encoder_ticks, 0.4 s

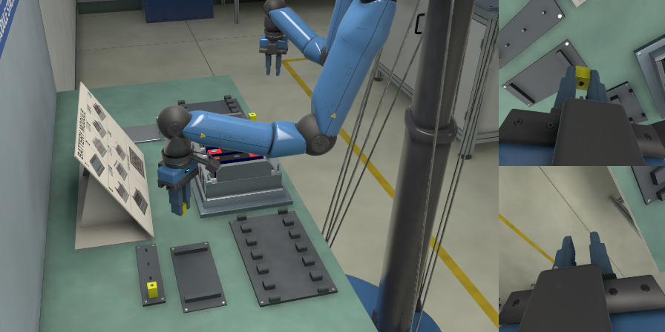R joints 48 6 105 0 -110 -134, 337 -499 117, 0 0 -100, 100 -8 0, 24. L joints 14 11 95 0 -105 -37, 492 318 101, 1 1 -100, -39 -92 -1, 19. Torso joints 832. Base. Camera 206 1384 895, 10 -84 -53, -99 -11 0
2594,2111,3241,2050,791,529,24,2206,2177,3124,2045,848,1629,19,832,0,0,2048

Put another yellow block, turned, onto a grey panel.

2593,2111,3241,2050,791,529,24,2060,2126,3254,2047,776,2090,10,832,0,0,2048
